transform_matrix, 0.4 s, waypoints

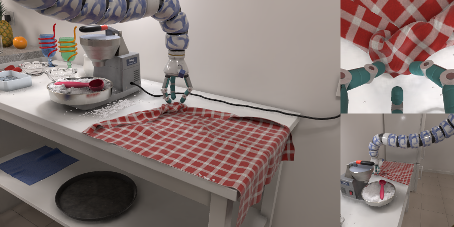R 802 -300 36, 0 0 -100, -26 97 0, 38, tips 0 -28 146, 24 14 147, -23 13 146. Camera -137 -893 406, 78 51 -36, 56 -83 3
matrix: -0.965 -0.262 0.001 0.802 -0.262 0.965 -0.005 -0.300 0.000 -0.005 -1.000 0.036; gripper: 0.038; thumb: 0.000 -0.028 0.146; index: 0.024 0.014 0.147; middle: -0.023 0.013 0.146

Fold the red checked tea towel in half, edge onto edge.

matrix: -0.965 -0.262 0.003 0.802 -0.262 0.965 -0.001 -0.300 -0.003 -0.002 -1.000 0.020; gripper: 0.041; index: 0.025 0.014 0.147; middle: -0.025 0.014 0.147
